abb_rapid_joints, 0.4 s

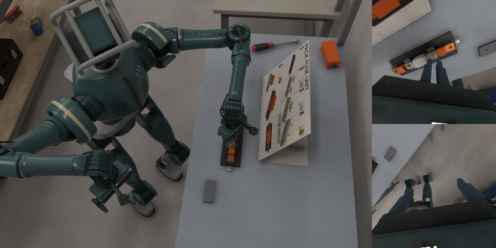R joints -17 129 39 106 -50 94 -144, 374 -298 333, 0 0 -100, 0 -100 0, 110. L joints 94 41 -97 102 -88 85 -126, 460 165 97, 0 0 -100, -12 -99 0, 12. Torso joints 402. Base. Camera 847 -413 1392, -38 34 -86, 76 64 -8
T_ROB_R: MoveAbsJ [-16.9,128.8,38.9,105.9,-49.7,93.8,-143.7], vmax, fine, tool0;
T_ROB_R: g_MoveTo 110.0;
T_ROB_L: MoveAbsJ [93.8,40.8,-97.0,102.2,-88.2,84.9,-125.5], vmax, fine, tool0;
T_ROB_L: g_MoveTo 12.4;
Set_torso [402.2];
Set_base [0.0,0.0,0.0];

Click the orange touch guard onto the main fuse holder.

T_ROB_R: MoveAbsJ [-16.8,128.9,38.9,106.1,-49.7,93.8,-143.5], vmax, fine, tool0;
T_ROB_L: MoveAbsJ [93.8,41.0,-97.0,102.4,-88.3,84.9,-125.5], vmax, fine, tool0;
Set_base [-24.4,40.8,-7.7];
